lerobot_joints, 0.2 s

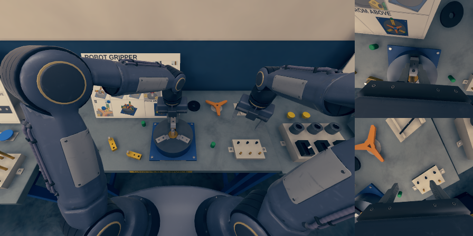R joints -33 15 -42 110 -12 57 30, 395 -274 122, 0 0 -100, -51 -86 0, 84. L joints -32 37 -2 97 -19 57 42, 431 17 94, 0 0 -100, 0 -100 0, 21. Torso joints 503. Base. Head 0 54. Camera 45 -1 646, 58 0 -81, 0 -100 0
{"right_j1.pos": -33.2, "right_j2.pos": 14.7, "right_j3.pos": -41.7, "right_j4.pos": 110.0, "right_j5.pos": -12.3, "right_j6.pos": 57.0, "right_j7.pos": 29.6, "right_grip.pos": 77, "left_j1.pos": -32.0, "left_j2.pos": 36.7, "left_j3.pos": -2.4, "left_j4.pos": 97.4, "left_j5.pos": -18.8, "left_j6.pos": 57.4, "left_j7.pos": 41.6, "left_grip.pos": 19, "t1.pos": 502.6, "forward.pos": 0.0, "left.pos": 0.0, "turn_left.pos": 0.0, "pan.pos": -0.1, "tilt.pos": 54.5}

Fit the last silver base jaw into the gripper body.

{"right_j1.pos": -33.2, "right_j2.pos": 14.7, "right_j3.pos": -41.7, "right_j4.pos": 110.0, "right_j5.pos": -12.3, "right_j6.pos": 56.9, "right_j7.pos": 29.6, "right_grip.pos": 77, "left_j1.pos": -31.9, "left_j2.pos": 37.0, "left_j3.pos": -2.5, "left_j4.pos": 97.6, "left_j5.pos": -18.9, "left_j6.pos": 56.9, "left_j7.pos": 41.7, "left_grip.pos": 0, "t1.pos": 502.7, "forward.pos": 0.0, "left.pos": 0.0, "turn_left.pos": 0.0, "pan.pos": -0.2, "tilt.pos": 54.4}
